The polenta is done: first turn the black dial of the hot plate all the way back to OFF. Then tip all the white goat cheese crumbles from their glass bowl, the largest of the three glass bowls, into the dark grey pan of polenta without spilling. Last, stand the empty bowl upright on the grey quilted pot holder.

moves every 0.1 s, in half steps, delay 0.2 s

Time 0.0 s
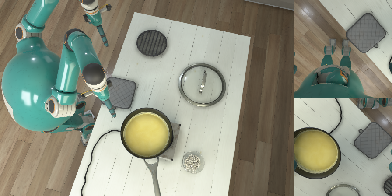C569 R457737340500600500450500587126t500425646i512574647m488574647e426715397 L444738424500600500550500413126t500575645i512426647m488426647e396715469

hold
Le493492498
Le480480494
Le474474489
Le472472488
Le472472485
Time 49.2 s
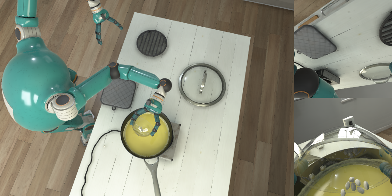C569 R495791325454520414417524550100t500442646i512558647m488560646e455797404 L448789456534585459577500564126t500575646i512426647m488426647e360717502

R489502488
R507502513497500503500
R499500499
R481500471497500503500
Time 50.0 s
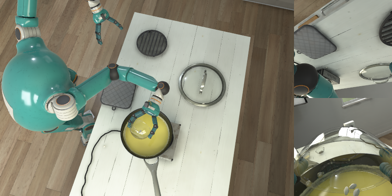C569 R492791322453515413416524549100t500442646i512558647m488560646e453800404 L448789456534585459577500564126t500575646i512426647m488426647e360717502

R492498488494500503500
R512500516494500505500
R506498503494500505500
R490496477491500505500
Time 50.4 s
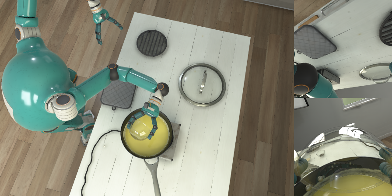C569 R491791321453511412416524548100t500442646i512558647m488560646e453801403 L448789456534585459577500564126t500575646i512426647m488426647e360717502

R500494489491500505500
R519490515493500504500
R513488505493500504500
R497486479493500507500
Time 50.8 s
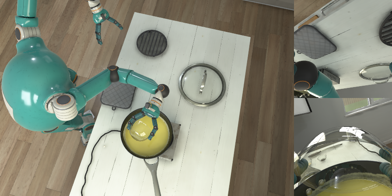C569 R492790320453504412415523547100t500442646i512558647m488560646e454804402 L448789456534585459577500564126t500575646i512426647m488426647e360717502

R499486484493500507500
R513484505491500505500
R517486509491500505500
R511488498494500505500
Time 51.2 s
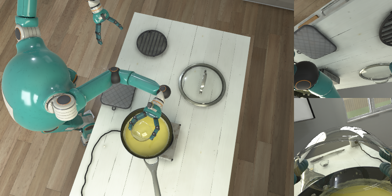C569 R494787318453497412414522545100t500442646i512558647m488560646e455805400 L448789456534585459577500564126t500575646i512426647m488426647e360717502

R507492493
R507498496
hold
hold
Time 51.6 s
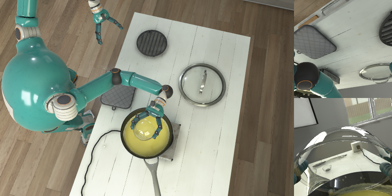C569 R496785318453492412413521545100t500442646i512558647m488560646e457805398 L448789456534585459577500564126t500575646i512426647m488426647e360717502

hold
hold
R497496506512500492500
R494492514525500483500
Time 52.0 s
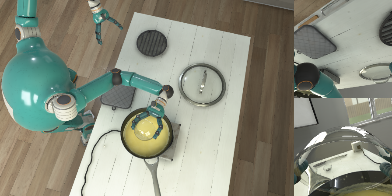C569 R496785318453492412413521545100t500442646i512558647m488560646e457805398 L448790456534585459577500564126t500575646i512426647m488426647e360717502

R491488519531500477500
R489488524532502476500e498434527
R486488526532502479500
R485488528531498480500
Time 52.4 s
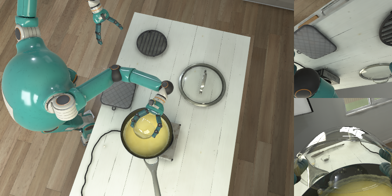C569 R495784321453514413416524549100t500442646i512558647m488560646e457793403 L448789456534585459577500564126t500575646i512426647m488426647e360717502

R482486528529490481500
R479486527528482483500
R480488529526478484500
R482488530526478484500
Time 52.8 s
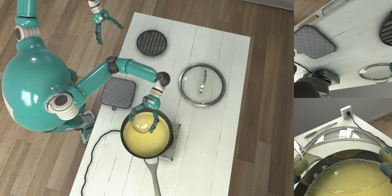C569 R492782327461541417418525551100t500442646i512558647m488560646e451782410 L448789456534585459577500564126t500575646i512426647m488426647e360717502

R480488532527478486500
R480490535527476488500
R479492536527476491500
R477492534529476493500
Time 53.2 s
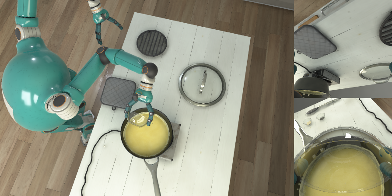C569 R488780334481561423412525541100t500442646i512558647m488560646e440773417 L448790456534585459577500564126t500575646i512426647m488426647e360717502

R479492533529476493500
R479492533530478494500e453450514
R479492533528478495500
R476492533530476497500
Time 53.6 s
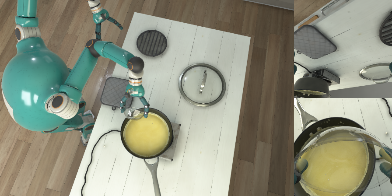C569 R483779342499577436407523529100t500442646i512558647m488560646e429764421 L448790456534585459577500564126t500575646i512426647m488426647e360717502

R475494534531476498500
R476496536530476500500
R476498536528476501500
R477498537530476503500
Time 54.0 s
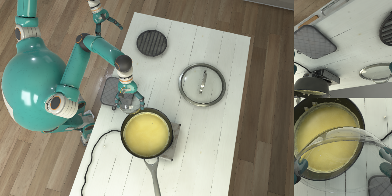C569 R479778350510589456403520517100t500442646i512558647m488560646e421755422 L448790456534585459577500564126t500575646i512426647m488426647e360717502

R476500539531478504500
R474504537531478504500
R474506537530476505500
R476508539529476508500
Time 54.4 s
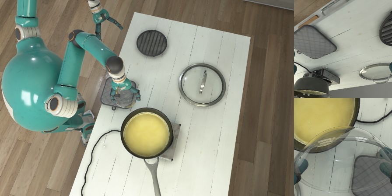C569 R473778359514597479401515503100t500442646i512558647m488560646e416748421 L448790456534585459577500564126t500575646i512426647m488426647e360717502

R476510539528476510500e488468490
R477514537528476510500
R479518536528476512500
R480522535528476512500
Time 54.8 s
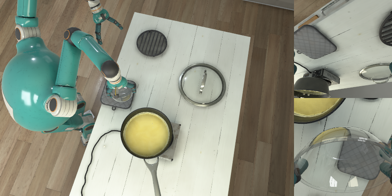C569 R468781368510599503401510487100t500442646i512558647m488560646e413742419 L448790456534585459577500564126t500575646i512426647m488426647e360717502

R483524535526476514500
R483526535525476515500
R485530533525476515500e512472483
R485536531523476516500e513470482
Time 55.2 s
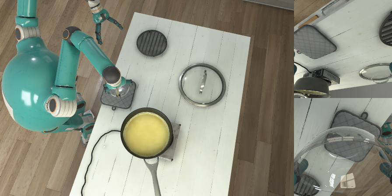C569 R463786376498597523404505471100t500442646i512558647m488560646e416739418 L448789456534585459577500564126t500575646i512426647m488426647e360717502

R480548532518474513500e510492493
R480562535512470510500e503506503
R482578536505466506500e498514507
R486594532501466501500e498534518
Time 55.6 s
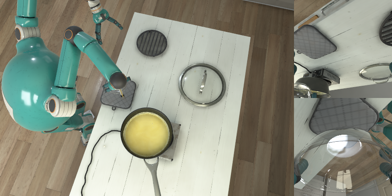C569 R459796383481591536412500453100t500442646i512558647m488560646e418736416 L448790456534585459577500564126t500575646i512426647m488426647e360717502

R489602524499474499500
R492602518499484499500
R497584511
R498566504501498499500
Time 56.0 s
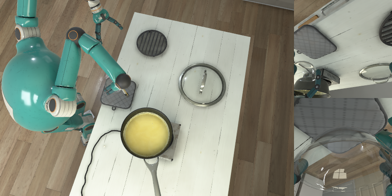C569 R456817390472591531424499435100t500442646i512558647m488560646e418747420 L448790456534585459577500564126t500575646i512426647m488426647e360717502

R499548501
R497536500
R499526499
R500518500
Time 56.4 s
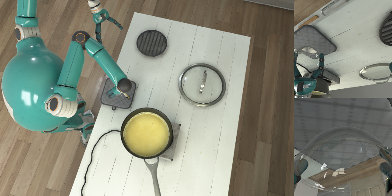C569 R455830391472591532426500433100t500442646i512558647m488560646e421754422 L448789456534585459577500564126t500575646i512426647m488426647e360717502

R500510500
hold
hold
Rt500512501i500490501m500489501
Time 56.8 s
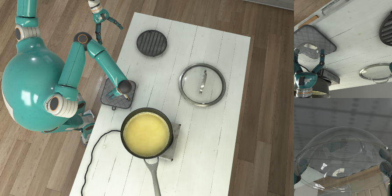C569 R455834391472591532426500433100t500442646i512558647m488560646e422756422 L448789456534585459577500564126t500575646i512426647m488426647e360717502

Rt500501500i500500501m500500501
Rt500499500i500501500m500501500
Rt500498500i500502500m500502500
Rt500498501i500503500m500502500
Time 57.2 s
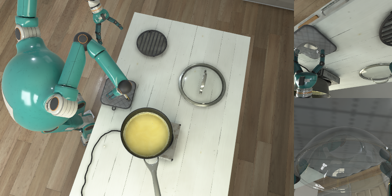C569 R455834391472591531426500433104t500440645i512559647m488562646e422756422 L448790456534585459577500564126t500575646i512426647m488426647e360717502

Rt500493501i500508501m500507501
Rt500487500i500514500m500512500
Rt500488500i500511500m500509500
Rt500493500i500505500m500504500
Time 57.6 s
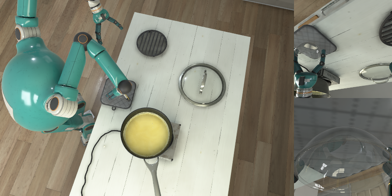C569 R455834391472591531426500433116t500433646i512566647m488568646e422756422 L448790456534585459577500564126t500575646i512426647m488426647e360717502

Rt500499500
Ri500499500
hold
R501494499e503492497
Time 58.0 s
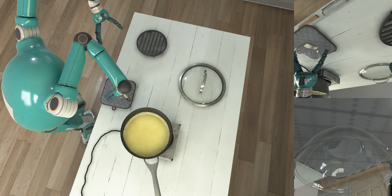C569 R455834391472591532426500433126t500425646i512574647m488575646e422756422 L448789456534585459577500564126t500575646i512426647m488426647e360717502

R503484497e503484494
R503466494e499476493
R506444492e495464491
R505440490e496464490
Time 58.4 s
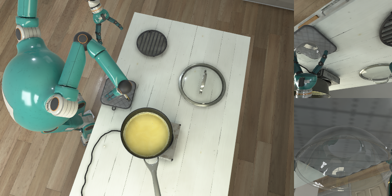C569 R456831391472591532426500433126t500425645i512574647m488574646e421752421 L448789457534585459577500564126t500575646i512426647m488426647e360716502

R507436493e490462490
R507448496
hold
R500494500
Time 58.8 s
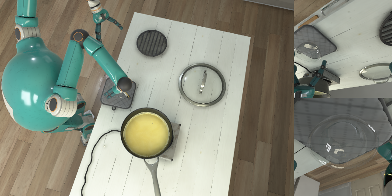C569 R457818389472591532426500433126t500425645i512574647m488574646e420745419 L448790456534585459577500564126t500575646i512426647m488426647e360717502

R500500500
hold
R501488483499502501500t500509500i500491500m500491500
R502466449497506503500t500512500i500488500m500488500
